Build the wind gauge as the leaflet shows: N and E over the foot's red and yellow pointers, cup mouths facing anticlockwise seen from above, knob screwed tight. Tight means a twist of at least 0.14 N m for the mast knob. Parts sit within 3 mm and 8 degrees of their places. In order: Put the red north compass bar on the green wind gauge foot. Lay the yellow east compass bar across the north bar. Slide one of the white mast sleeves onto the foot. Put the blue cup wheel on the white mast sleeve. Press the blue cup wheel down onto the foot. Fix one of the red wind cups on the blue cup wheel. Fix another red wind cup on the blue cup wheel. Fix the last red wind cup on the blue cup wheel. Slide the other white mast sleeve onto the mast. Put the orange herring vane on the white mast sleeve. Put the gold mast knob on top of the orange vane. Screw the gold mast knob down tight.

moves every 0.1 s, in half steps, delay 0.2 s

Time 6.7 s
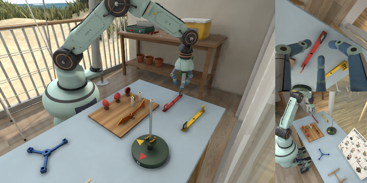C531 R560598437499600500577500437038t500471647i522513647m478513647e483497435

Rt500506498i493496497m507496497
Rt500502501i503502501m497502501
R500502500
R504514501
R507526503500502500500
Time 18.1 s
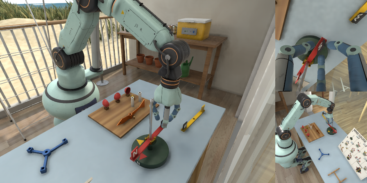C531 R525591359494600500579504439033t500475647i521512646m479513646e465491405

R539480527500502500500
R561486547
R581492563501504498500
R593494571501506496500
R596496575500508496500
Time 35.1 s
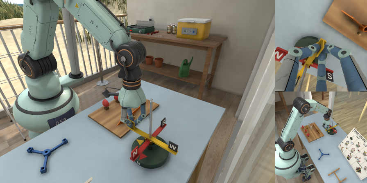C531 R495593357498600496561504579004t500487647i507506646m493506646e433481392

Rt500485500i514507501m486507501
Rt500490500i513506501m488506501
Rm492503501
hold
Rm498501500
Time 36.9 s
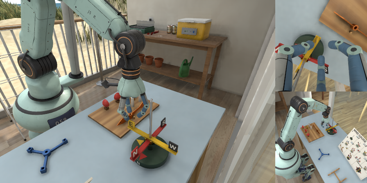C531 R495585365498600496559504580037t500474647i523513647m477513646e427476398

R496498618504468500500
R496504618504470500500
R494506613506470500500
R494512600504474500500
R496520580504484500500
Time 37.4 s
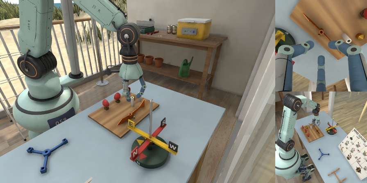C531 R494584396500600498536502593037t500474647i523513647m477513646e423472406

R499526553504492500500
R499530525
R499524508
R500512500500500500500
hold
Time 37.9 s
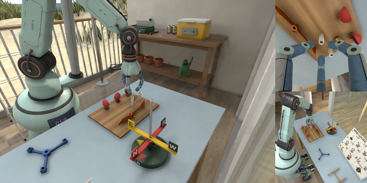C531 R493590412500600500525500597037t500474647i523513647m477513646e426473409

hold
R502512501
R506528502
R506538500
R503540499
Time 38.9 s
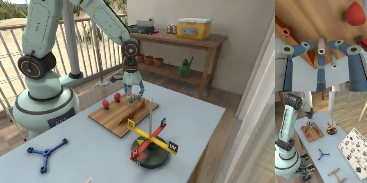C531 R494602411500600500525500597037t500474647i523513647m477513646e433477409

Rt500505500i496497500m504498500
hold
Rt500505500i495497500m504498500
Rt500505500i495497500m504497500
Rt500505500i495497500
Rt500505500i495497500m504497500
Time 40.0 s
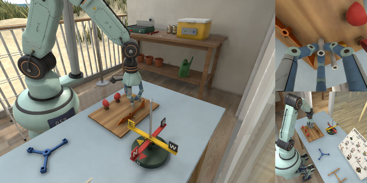C531 R494602411500600500525500597013t500486647i512507648m487508647e433477409

Rt500507497i491494496m505497497
Rt500510496i488493494m508495495
Ri489493494
Rt500508496i490493494
R502498501
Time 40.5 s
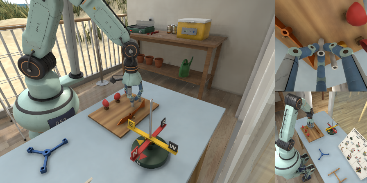C531 R494602411500600500525500597011t500487647i511507647m488507646e433477409

R502492501
R500484500
R500480500
R500478500
R501470498i491492495
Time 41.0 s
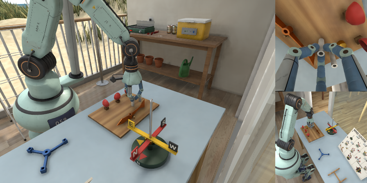C531 R494599411500600500525500597011t500487647i511507647m488507646e431476409

R502460494
R504440484
R504420472
R509410452500504500500
R517410434t500509496i490491494m509495495
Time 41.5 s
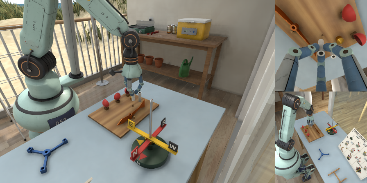C531 R495587409500600500525500597011t500487647i511507647m488507646e423472408

R522414420499504502500t500510495i489491493m510494494
R521424416499506502500t500511495i487490492m511493494
R522430408500506500500t500511494
R525436400500506500500
R530440398499506502500
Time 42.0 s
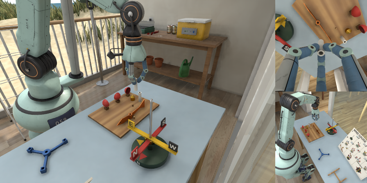C531 R499564389500600500529500596010t500487647i511507647m489507646e419471405

R532442399497504501500
R527444399498504499500
R523444400498506499500
R521452410
R520464424
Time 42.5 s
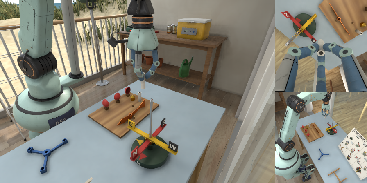C531 R507546361500600501534499594010t500487647i511507647m489507646e429478396

R516480440500502500500
R514496458
R508512478
R505520493t500508497i492492495m506494497
R501514498
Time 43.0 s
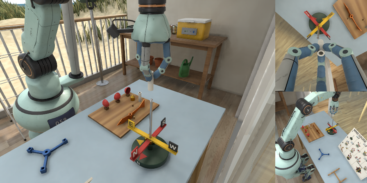C531 R511540344500600501536499593010t500487647i511507647m489507646e436486388

R500506500498500499500t500509496
Rm507495496
hold
hold
R503504499499500502500
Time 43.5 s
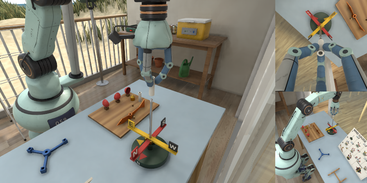C531 R511542344500600500536500593011t500487647i511506647m488507646e436485388

R503510499
R500514500499500504500
R500512500
R500512500
R500512500
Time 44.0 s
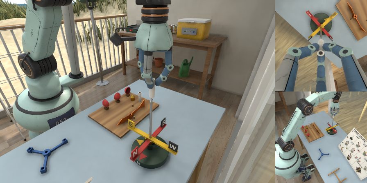C531 R511545344498600499536501593011t500487647i511506647m488507646e437486388

R500510500
R499510502
R499510502
R500510500
R500512500
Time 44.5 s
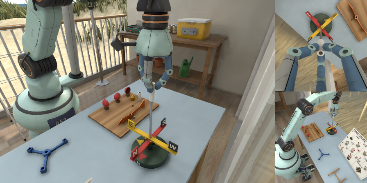C531 R511548344498600499536502593011t500487647i511506647m488507646e437486388

hold
hold
R498520499
R499540497t500509496i493493495m505495497
R500550496505500498500t500508496i493494496m504495497
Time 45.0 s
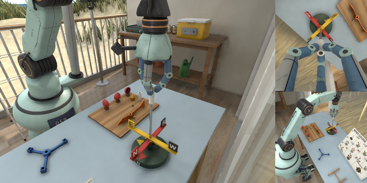C531 R511550344498600499536502593011t500487647i511506647m488507646e437486388

R500554496510500495500i494494496
R500552496520500493500
R498548495528500489500t500507497m504496498
R498546495533502487500
R500542496533502487500
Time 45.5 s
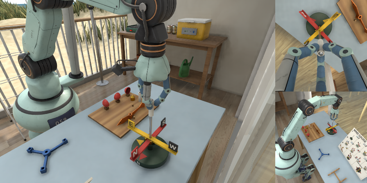C531 R511564343502599510535490593011t500487647i511506647m487507646e438489383

R500542496533500487500i495495497m505496497
R498544495533500487500i494496497
R498544495530500488500i494497497m506495496
R500544496526500488500m507495496
R499542497517500494500
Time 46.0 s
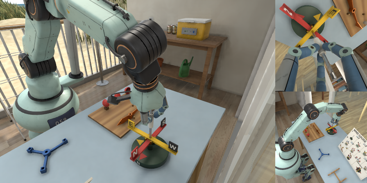C531 R511576343514591540533458585011t500488646i511505647m486507647e439497373

R500540500510500495500i493497497m508494496
R502530501t500504498
R502522501m509494495
R502512501t500505498i492496496m510493494
Ri491496495m511493493
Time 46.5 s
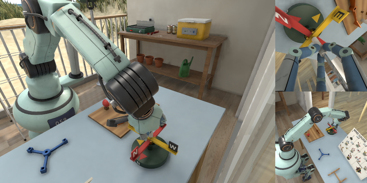C531 R510585342518585550530447579011t500489646i511506647m485508647e441503368

Ri490496495m510493494
hold
Rt500504499i493497497m508495496
Rt500501500i498499499m503498499
Rt500499500i501500500m499500500
Rt500497500i503501500m497501500
Rt500495500i504502500m496502500
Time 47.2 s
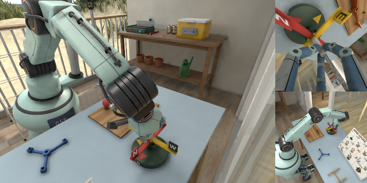C531 R510586342518585550530447579013t500489646i512506648m485509648e441503368

Rt500481500i516510499m487508499
R500500500t500479500i514509499m490506499
Rt500487500i510506499
Rt500497501i503502500
hold
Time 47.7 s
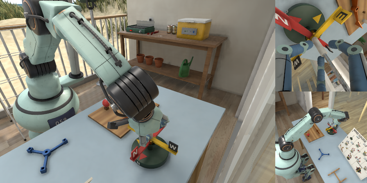C531 R511586342518585550530447579046t500468646i526515647m474515647e441503368

hold
Rt500501500
R499498497
R497494490
R494488483
R491486478
R490484475
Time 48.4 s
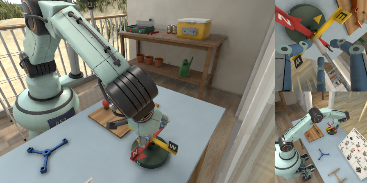C531 R510585340518585549530447579046t500469647i527515647m473515646e440503367

R488482470
R487478467
R485480477
R481484488
R462492498499502502500
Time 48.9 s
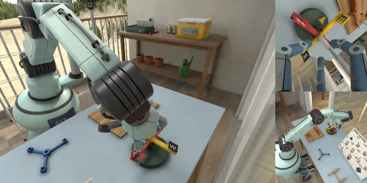C531 R507580333518585550530447579046t500469647i527515647m473515646e439505364

R438500505496502505500
R414506508491506507500
R397508512486508510500
R390510514482510513500
R385514514479512516500
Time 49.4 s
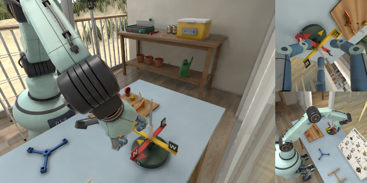C531 R488580334517589543536454581046t500469647i527515647m473515646e428491370

R384518512479514516500
R387520511479514516500
R386520513477514515500
R384522514477514515500
R384522514478514513500
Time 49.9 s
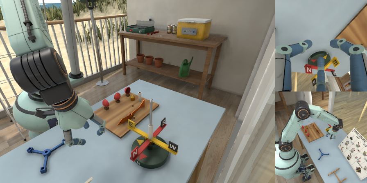C531 R456585337509597523552475582046t500469647i527515647m473515646e414475384

R384524512478512513500
R388530513479512511500
R399536513481512510500
R419542510486508508500
R441544508492504505500
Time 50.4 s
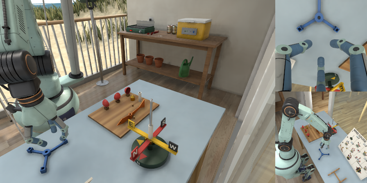C531 R425593340502600504563496577046t500469647i527515647m473515646e404468396

R469540503
R489532500
R498518499
hold
R500500500
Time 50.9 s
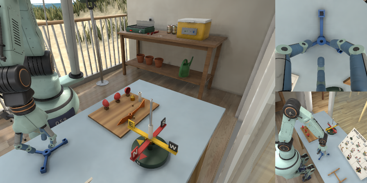C531 R417603341500600500565500576046t500469647i527515647m473515646e405470391

hold
R500502500
R499512502
R499526504
R497534501
R497538501
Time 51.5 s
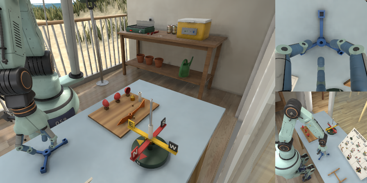C531 R416605342500600500565500576046t500469647i527515647m473515646e406471389

R500530500
R502520501
R500510500
hold
R500500500
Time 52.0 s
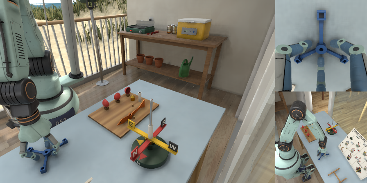C531 R416612342500600500565500576046t500469647i527515647m473515646e408474383

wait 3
Rt500506500i495498500m504498500
hold
Rt500506500i495497500m504498500
Rt500506500i495497500m504498500
Rt500506500i495497500m504498500
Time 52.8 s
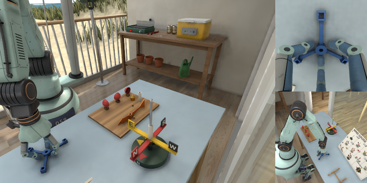C531 R416612342500600500565500576036t500475647i522513647m476513646e408474383

Rt500506500i495497500m504498500
Rt500506500i495497500m504498500
Rt500506500i495497500m504498500
Rt500501499i499499499m504498500
Rt500503498i496497498m503498499
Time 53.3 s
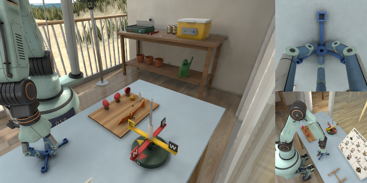C531 R416612342500600500565500576022t500483648i517510648m482511647e408474383

Rt500509496i489493495m508495496
Rt500512495i486492493m511493494
Rm511494494
Rt500510496
Ri487491493
hold
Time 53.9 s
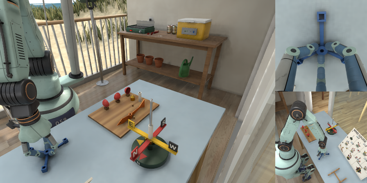C531 R416612342500600500565500576020t500485647i516510647m483510646e408474383

hold
R500486500
R502472501
R502458501
R504446500500498500500
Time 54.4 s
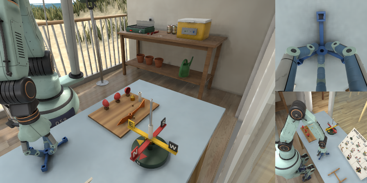C531 R416609342500600500565500576020t500484647i516510647m483510646e407472386

R517426494500494500500
R533410487500488500500t500510495i486491492
R555408480500478500500t500512494i484490491m513494494
R574418474502470501500t500513494i483489490m514493493
R586432471502464501500t500513493i482488489m515492492
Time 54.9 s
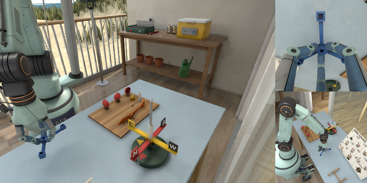C531 R424588339500600499557501582019t500485647i516509647m483510646e403467400

R593442469503462499500
R600450474501462498500i482489490
R604452479501462498500
R606454486500464500500
R608456492501464498500
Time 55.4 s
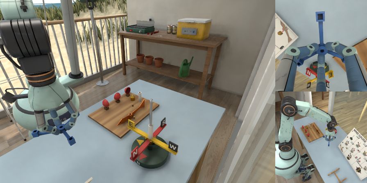C531 R450572332499600500525500597019t500485646i516510647m484510646e408469396

R608456498501462498500
R605454505501462498500
R605454516501462498500
R604454524501464498500
R603456528501466498500
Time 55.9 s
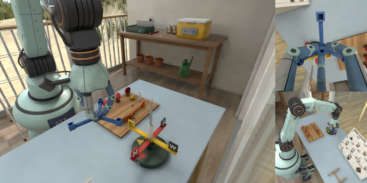C531 R479559333499600500489500599019t500485646i516510647m484510646e418474391

R601458532501468498500
R592464533501476498500
R579472530501486498500
R560486523501492498500
R544498514t500510495i485489491m512494494
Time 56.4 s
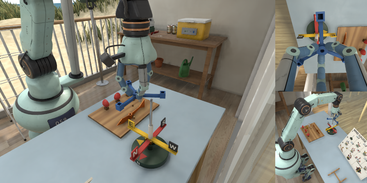C531 R505548341499600500465500594019t500485646i516510647m484510646e432482388

R523510507t500509496i486490492m511495495
R507518503t500508497i487491493m510495496
R500514500i486491492
hold
hold
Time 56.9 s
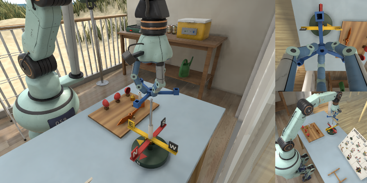C531 R511551343500600500463500593020t500484647i516509647m484510646e436486388

R500500500
hold
R500504500497504501500
R501510498495508502500
R503510499495510502500
R503512499
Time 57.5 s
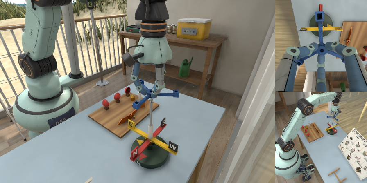C531 R511552343499600499466501594020t500484647i516509647m483510646e437486388

R502512501t501510495
R499512502
R499510502
R500510500
R502512501
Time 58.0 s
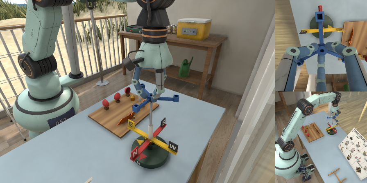C531 R511555343499600498469502595020t500485646i516509647m483510646e437486388

R500512500
R500510500
R500506500500502500500
hold
hold
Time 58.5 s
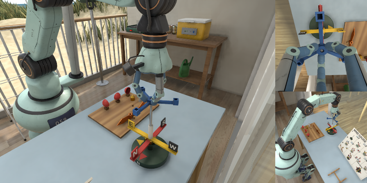C531 R511558343498600498469502595020t500485646i516509647m483510646e437486388

R500514500
R502532501t501509496m510495495
R500544500
R500550500
R499552502
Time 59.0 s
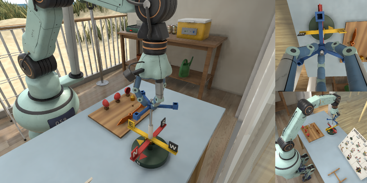C531 R512564343498600498469502595020t500485646i516509647m484510646e438487387

R499552502
R499546502
R499538502t501509496m509495496
R500528500t501511495i484490491m511495495
R500520500t501512495i483489490m513494494
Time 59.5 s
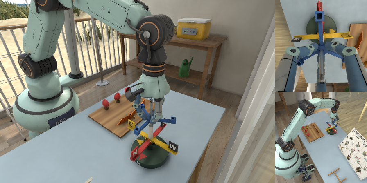C531 R511577343498600498469502595020t500484647i516509647m484509646e440489386

R500510500t501511495i484490491m511495495
Rt501509496i485491492m509496496
Rt501509496
Rt501509496
Rt501507497i489493494m507497497
Rt500502499i496498498m502499499
R499500502t500499500i501500500m499500500
Rt500497500i503501500m497501500
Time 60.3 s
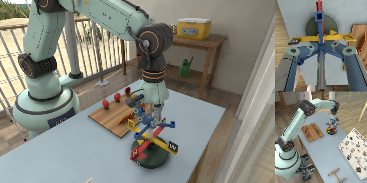C531 R511579343498600498469502595020t500484647i516509647m483510646e441490386

Rt500495500i504502500m496503500
Rt500482499i513508499m487509500
Rt500485499i511507499m490506500
Rt500491500i507505500
Rm498501500
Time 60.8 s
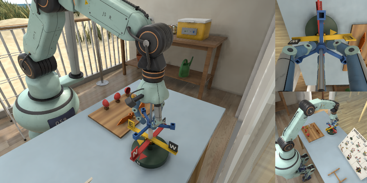C531 R511579343499600498469502595042t500471647i525514647m475515646e440490386

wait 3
R500498500
R500488500
R501476498
R503472499
R503470499
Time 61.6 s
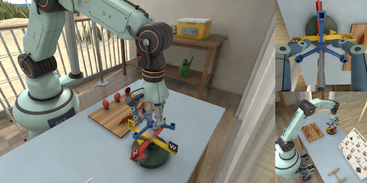C531 R511578343499600498469502595052t500466647i529517647m471517646e440489386

R500470500
R499470502
R499468502
R500468500
R500464500
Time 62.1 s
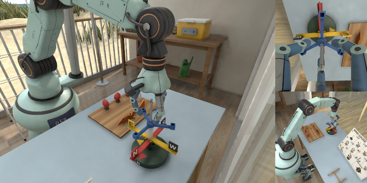C531 R511569343499600497469502595052t500466647i529517647m471517646e438487387

R500460500
R497460503
R493464512
R484478537500498500500
R471496560500496500500
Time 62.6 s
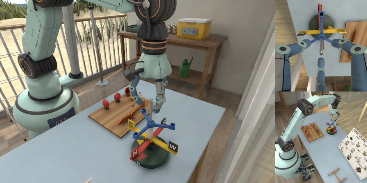C531 R511559344499600497469502595052t500466647i529517647m471517646e436485389

R461510581500490500500
R451518601502484501500t500505499
R448524609502478501500
R445530605504476501500
R448530602504476501500
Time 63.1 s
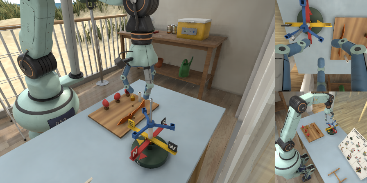C531 R501560365499600497461502592052t500466647i529517647m471517646e423473400

R450530603502474501500
R448532604502474501500
R447536602504474501500
R450542599504474500500
R452546597503476499500
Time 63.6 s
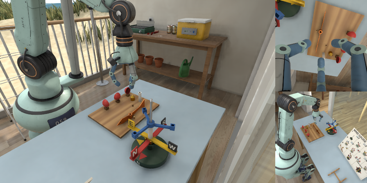C531 R487569393499600498440501580051t500467647i529517647m471517646e409467408

R455552592502478501500
R457558584504480501500
R467562565504486501500
R479562545503492499500
R489552524
